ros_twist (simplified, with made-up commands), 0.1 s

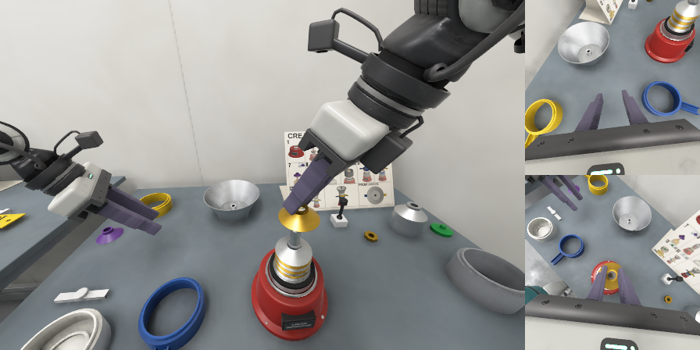R 393 -75 1037, 35 29 -89, 64 -77 0, 25. L 493 241 916, 28 -49 -83, -87 -49 0, 46. Base. Camera 161 -4 1207, 89 -5 -46, -5 -100 0

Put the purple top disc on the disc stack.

right_twist: {linear: {x: -0.005, y: 0.006, z: -0.004}, angular: {x: 0.00, y: 0.00, z: 0.00}}
right_gripper: {position: 0.015}
left_twist: {linear: {x: 0.093, y: 0.203, z: -0.061}, angular: {x: 0.09, y: 0.03, z: 0.02}}
left_gripper: {position: 0.046}
cmd_vel: {linear: {x: 0.000, y: 0.000}, angular: {z: 0.00}}
